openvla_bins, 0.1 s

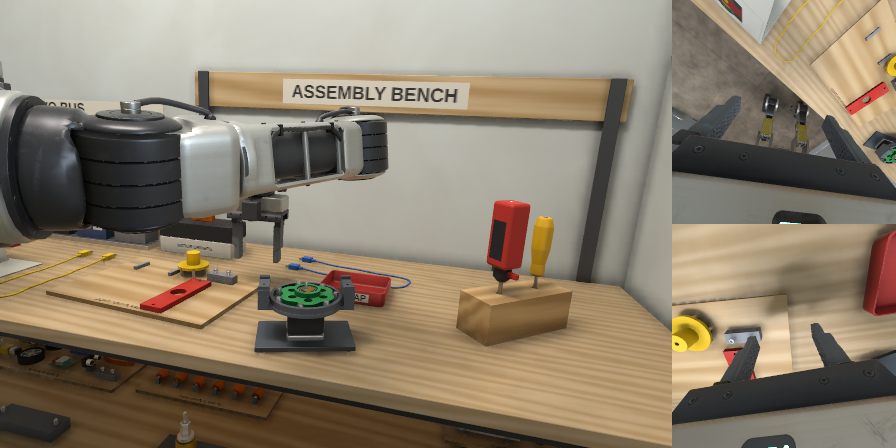R -157 60 858, -5 97 22, 98 9 -18, 70. L -586 -139 673, -5 98 22, 97 -1 26, 110. Base. Camera 1176, 5 -98 -22

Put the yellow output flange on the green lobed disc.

113 122 132 128 128 128 162 128 128 128 128 128 128 255 128 128 128
